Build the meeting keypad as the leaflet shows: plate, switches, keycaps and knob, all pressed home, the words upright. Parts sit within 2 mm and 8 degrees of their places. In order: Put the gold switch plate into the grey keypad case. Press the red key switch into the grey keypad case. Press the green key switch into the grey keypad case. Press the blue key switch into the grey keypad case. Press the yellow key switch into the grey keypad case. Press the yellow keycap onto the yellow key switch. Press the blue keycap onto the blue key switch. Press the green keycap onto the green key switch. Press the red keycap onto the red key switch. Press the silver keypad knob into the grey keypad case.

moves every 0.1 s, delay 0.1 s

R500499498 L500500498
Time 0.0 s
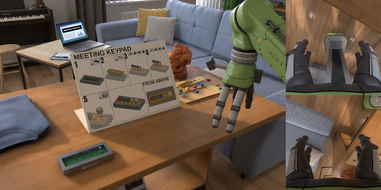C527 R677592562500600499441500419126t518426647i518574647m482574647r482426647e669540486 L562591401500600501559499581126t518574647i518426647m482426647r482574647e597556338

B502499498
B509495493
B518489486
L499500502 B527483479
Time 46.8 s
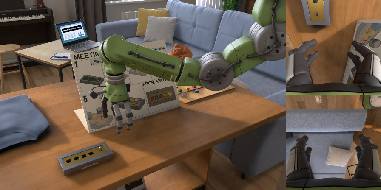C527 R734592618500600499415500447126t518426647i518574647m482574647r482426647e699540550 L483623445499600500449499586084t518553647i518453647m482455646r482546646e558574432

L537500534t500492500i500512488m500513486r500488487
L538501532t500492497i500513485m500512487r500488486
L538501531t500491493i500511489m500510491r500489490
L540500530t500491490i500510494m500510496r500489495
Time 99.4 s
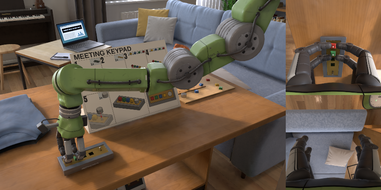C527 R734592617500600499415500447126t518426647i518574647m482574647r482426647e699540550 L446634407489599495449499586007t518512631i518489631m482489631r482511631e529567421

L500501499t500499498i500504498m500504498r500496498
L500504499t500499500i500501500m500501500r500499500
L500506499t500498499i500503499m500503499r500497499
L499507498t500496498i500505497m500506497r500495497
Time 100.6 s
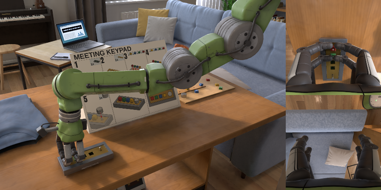C527 R734592618500600499415499447126t518426647i518574647m482574647r482426647e699540550 L446637406489599495449498586003t518509631i518491631m482491628r482508628e527567421

Lm500497505r500504505
Lm500497506
Lr500505506
Lr500506506
Lm500496507r500506507
Lr500507507
L499503499500500500500m500496507
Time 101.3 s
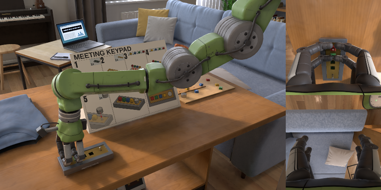C527 R734592618500600499415499447126t518426647i518574647m482574647r482426647e698540550 L446637406489599496449498586003t518509631i518491631m482491629r482508629e526567420

L500504499m500495507
L501503499499500501500m500495506r500507506
L503500500
L503496500r500506504
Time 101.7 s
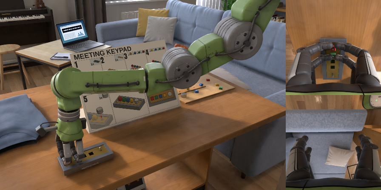C527 R734592618500600499415500447126t518426647i518574647m482574647r482426647e699540550 L446636406489599495449499586003t518509631i518491631m482491632r482510632e528567421

L503492500m500495503r500503501
L502492499m500497501r500497496
L501495499m500501496r500495495
Lm500503495
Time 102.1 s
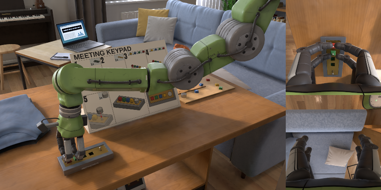C527 R734592617500600499415500447126t518426647i518574647m482574647r482426647e699540550 L446634407489599495449499586003t518509631i518491631m482487636r482513634e529567421

Lm500503496
Lm500502498
L503496502t500506500i500494500m500495499r500505500
L507489507t500511500i500489500m500490500r500511500
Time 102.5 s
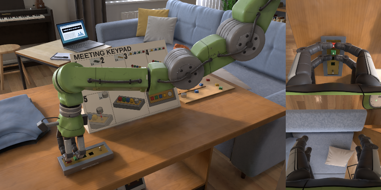C527 R734592617500600499415500447126t518426647i518574647m482574647r482426647e699540550 L447633407489599495449499586005t518510631i518490631m482489631r482511631e530567421

L513481514i500489500m500490500
L517477519499500500500m500493500
L522478524
L526485528500500500500
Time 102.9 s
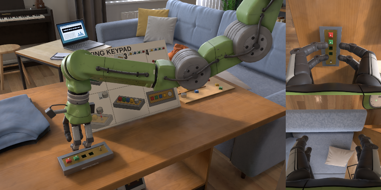C527 R734592617500600499415500447126t518426647i518574647m482574647r482426647e699540550 L453624415488599494449499586025t518520631i518479631m482480631r482521631e537569425

L529493531500500501500
L532499533
L534501534499500500500
L534501535
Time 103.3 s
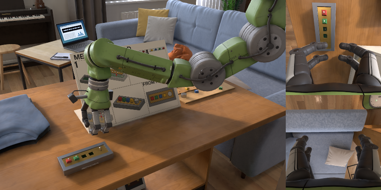C527 R734592618500600499415500447126t518426647i518574647m482574647r482426647e699540550 L466622429486599493449499586026t518521631i518479631m482479631r482521631e550573430

L534500535500500500500
L535500534
L536500533500500500500
L536502531
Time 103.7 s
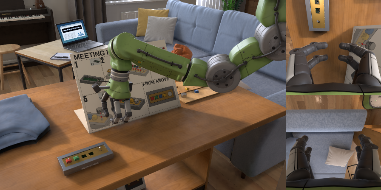C527 R734592618500600499415500447126t518426647i518574647m482574647r482426647e699540550 L481622444485598492449499586026t518521631i518479631m482479631r482521631e563575432

L537502530500500500500
L537502530500500500500
L537501530500500501500
L538500529
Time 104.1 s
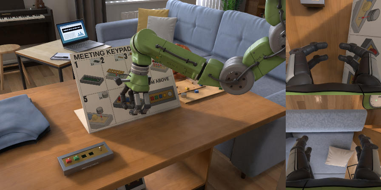C527 R734592618500600499415500447126t518426647i518574647m482574647r482426647e699540550 L496622457483598491449499586026t518521631i518479631m482479631r482521631e574577430

L539500528500500500500
L539500528499500500500
L539501527
L539502526500500500500
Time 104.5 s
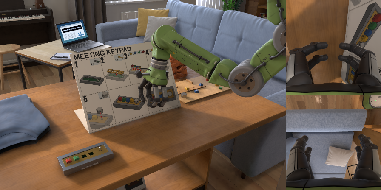C527 R734592618500600499415499447126t518426647i518574647m482574647r482426647e699540550 L512622470482598490449499586026t518521631i518479631m482479631r482521631e580577427

L540502525500500501500
L543502525
L543501525500500500500
L543501525500500500500
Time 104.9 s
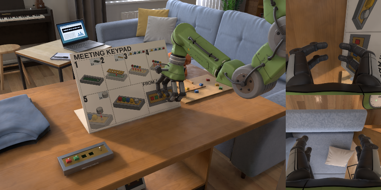C527 R734592618500600499415500447126t518426647i518574647m482574647r482426647e699540550 L530622481480597489449499586026t518521631i518479631m482479631r482521631e581577423

L541501525
L540500526500500500500
L539499529
L537498532500500500500
